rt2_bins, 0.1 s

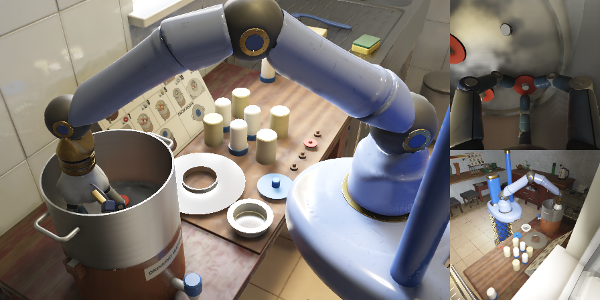R 452 432 163, 4 5 -100, 55 83 6, 33, tips 0 -26 133, 22 12 132, -20 11 132. Base. Camera -144 671 805, 54 -57 -62, -73 -68 -1

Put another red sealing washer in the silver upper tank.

0 128 128 128 128 128 128 185 128 128 128 128 129 128 128 128 128 128 128 128
